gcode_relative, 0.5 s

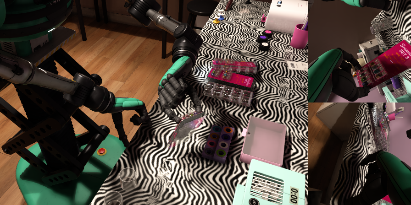R 408 -101 23, 48 -15 -87, 30 95 0, 58, tips 15 -3 124, 15 96 125, 6 44 74, -10 40 66, -21 39 60. L 552 -130 169, 70 -61 -37, 65 76 -2, 27, tips 15 -19 125, 16 -75 126, 6 -45 63, -10 -43 56, -22 -42 51. Camera 658 -595 614, -28 70 -66, 93 37 0

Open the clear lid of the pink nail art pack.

T1 G91 G1 X0.0 Y0.0 Z0.0 A0.0 B0.0 C0.0 S58.4
T2 G91 G1 X-6.8 Y-2.7 Z2.6 A-9.9 B-12.0 C-5.8 S11.8
T2 M100 (thumb) 0.0 -1.0 -1.0
T2 M100 (index) -0.2 1.1 -1.0
